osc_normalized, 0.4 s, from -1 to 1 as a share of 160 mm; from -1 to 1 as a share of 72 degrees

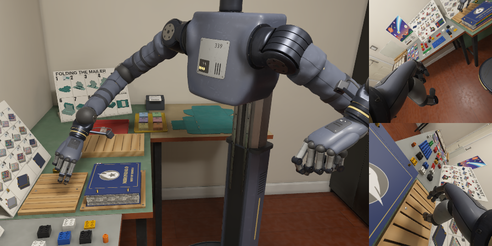R 518 -284 76, 36 -16 -92, 57 82 8, 38, tips 15 21 124, 24 74 125, 6 73 125, -9 40 66, -21 39 59. L 230 434 303, 0 0 -100, -88 48 0, 22, tips 16 -21 107, 17 -73 108, 6 -44 74, -10 -40 66, -21 -39 60. Base. Camera 823 685 631, -61 -71 -35, -76 65 2

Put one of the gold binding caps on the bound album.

[-0.002, -0.390, -0.045, 0.142, 0.015, -0.418, 0.22, 0.000, 0.000, 0.000, 0.000, 0.000, 0.000, 0.000, 0.000, 0.000, 0.000, 0.000, 0.000, 0.000, 0.000, 0.000, 0.000, 0.000, 0.000, 0.000, 0.000, 0.000, 0.54, 0.000, 0.000, 0.000, 0.000, 0.000, 0.000, 0.000, 0.000, 0.000, 0.000, 0.000, 0.000, 0.000, 0.000, 0.000, 0.000, 0.000, 0.000]
